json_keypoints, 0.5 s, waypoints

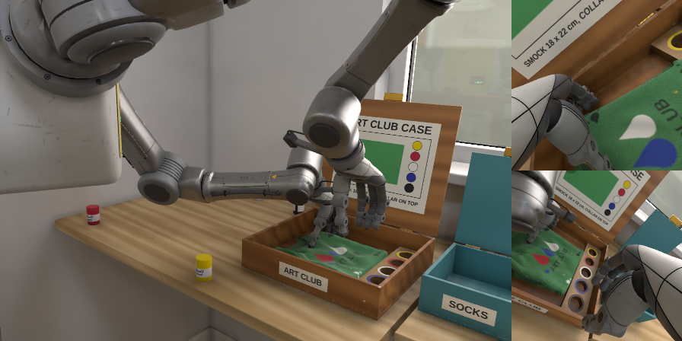R 542 -71 177, 0 0 -100, 95 30 0, 49, tips 13 18 134, 25 84 135, 7 83 135, -11 84 131. L 665 175 31, -5 -2 -100, -91 -42 5, 99, tips 9 7 134, 25 -108 136, 6 -109 135, -12 -109 131. Base. Camera 37 -682 471, 43 87 -25, 90 -44 2
{"right": {"points": [542.1, -71.1, 296.8, 509.2, -81.7, 176.8, 574.9, -60.9, 176.8], "thumb": [13.3, 18.5, 134.3], "index": [24.6, 83.8, 135.1], "middle": [6.6, 83.4, 135.1], "ring": [-11.2, 84.4, 131.4]}, "left": {"points": [671.3, 177.0, 150.7, 611.3, 149.8, 34.0, 719.4, 199.6, 27.7], "thumb": [9.2, 7.0, 133.9], "index": [24.7, -108.4, 135.8], "middle": [6.4, -108.5, 135.5], "ring": [-11.8, -108.9, 131.0]}, "base": [0.0, 0.0, 0.000]}

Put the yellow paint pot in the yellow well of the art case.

{"right": {"points": [541.7, -71.4, 296.8, 508.8, -82.1, 176.8, 574.7, -61.3, 176.8], "thumb": [13.2, 18.3, 134.3], "ring": [-11.2, 84.2, 131.4]}, "left": {"points": [670.6, 177.5, 150.8, 618.2, 153.8, 33.6, 711.5, 196.7, 28.4], "thumb": [8.8, 6.9, 134.2], "index": [27.7, -90.8, 138.3], "middle": [7.4, -90.8, 136.5], "ring": [-11.7, -88.7, 132.3]}, "base": [0.0, -0.1, -0.001]}
